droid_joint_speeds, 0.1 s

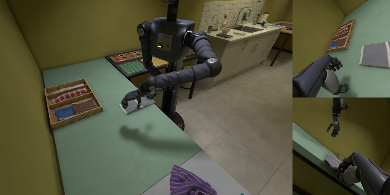R joints -10 3 -73 86 -94 -91 98, 303 20 5, 70 -24 -67, 64 -18 74, 3, tips 19 40 124, 21 58 126, 4 57 126, -12 56 122, -32 91 109. L joints 82 39 -100 89 97 -36 -25, 582 92 145, 8 -3 -100, -40 92 -6, 56, tips 15 -12 125, 21 -82 125, 4 -83 126, -13 -83 122, -27 -85 109. Torso joints 756. Base. Camera 1058 568 732, -63 -48 -61, -62 78 2

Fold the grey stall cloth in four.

[-0.01, -0.01, -0.01, 0.03, -0.01, -0.01, -0.03, 0.99, -0.022, 0.003, 0.004, 0.001, -0.021, -0.001, 0.000, -0.022, -0.002, 0.000, -0.030, 0.000, 0.026, -0.030, 0.002, 0.00, 0.00, 0.00, 0.00, 0.00, 0.00, 0.00, 0.42, 0.000, 0.000, 0.000, 0.000, 0.000, 0.000, 0.000, 0.000, 0.000, 0.000, 0.000, 0.000, 0.000, 0.000, 0.000, 0.000, 0.000, 0.000, 0.00]
